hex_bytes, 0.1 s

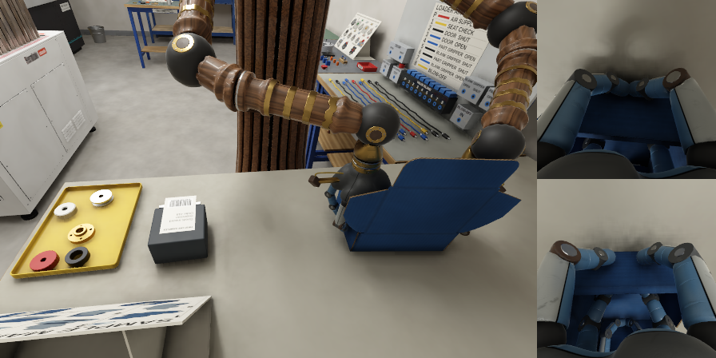R 248 506 454, 10 99 4, 67 -9 74, 49, tips 0 -35 177, 34 -1 177, 0 33 177, -33 1 177. L 478 539 462, -1 100 6, 78 4 -63, 10, tips 0 16 170, 12 6 168, -2 -14 169, -13 -4 169. Base. Camera 549, 4 64 76, 100 -6 0

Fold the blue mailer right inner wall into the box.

7F37EA80B824848805D208008108007EF80A7FE7FF7F07FD8008008007FE7FB7FD800800800FFF800800800800800800800800800800800800800800800
